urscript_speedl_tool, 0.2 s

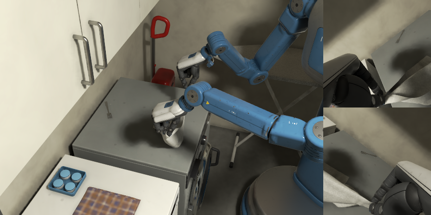R 126 1009 1382, 1 100 0, -95 1 31, 0, tips 21 55 177, 23 73 178, 9 64 89, -14 61 79, -31 60 72. L 21 1008 1056, 0 100 0, 95 0 -31, 0, tips 21 -56 177, 23 -74 179, 9 -64 89, -14 -61 79, -31 -60 72. Camera 2044, 0 64 77, 100 0 0

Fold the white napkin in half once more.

speedl(in_tool([0.000, 0.000, 0.000, 0.00, 0.00, 0.00]), a=5) # right
rq_move(255) # right
set_thumb([0.000, 0.000, 0.000]) # right
set_index([0.000, 0.000, 0.000]) # right
set_middle([0.000, 0.000, 0.000]) # right
set_ring([0.000, 0.000, 0.000]) # right
set_little([0.000, 0.000, 0.000]) # right
speedl(in_tool([0.000, 0.000, 0.000, 0.00, 0.00, 0.00]), a=5) # left
rq_move(254) # left
set_thumb([0.000, 0.000, 0.000]) # left
set_index([0.000, 0.000, 0.000]) # left
set_middle([0.000, 0.000, 0.000]) # left
set_ring([0.000, 0.000, 0.000]) # left
set_little([0.000, 0.000, 0.000]) # left
